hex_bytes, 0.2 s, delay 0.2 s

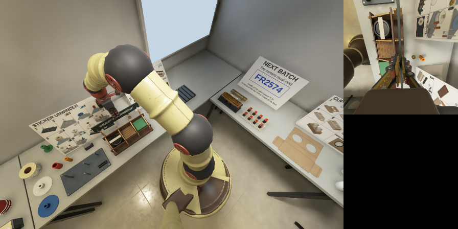R -372 728 436, 0 100 0, -62 0 78, 5. Camera 976, 0 86 51, 100 0 0

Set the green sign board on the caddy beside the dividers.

7DB7F5898800800800FFF
